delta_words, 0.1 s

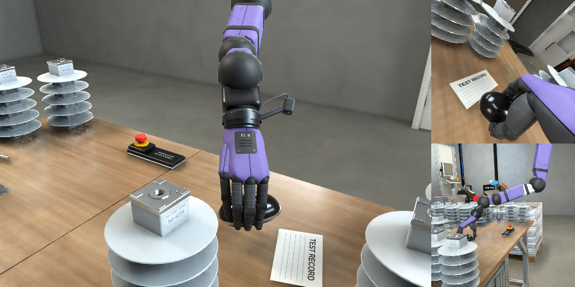R 59 367 521, 0 100 1, 3 1 -100, 56, tips 16 11 123, 21 81 123, 4 83 123, -13 84 120, -28 77 107. Base. Camera 428, 0 42 91, 100 1 0

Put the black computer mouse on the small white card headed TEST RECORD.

R right 49 down 3 near 33 cw 4 close 15t499527494i499485499m501487498r501495500l500500500 B500500500
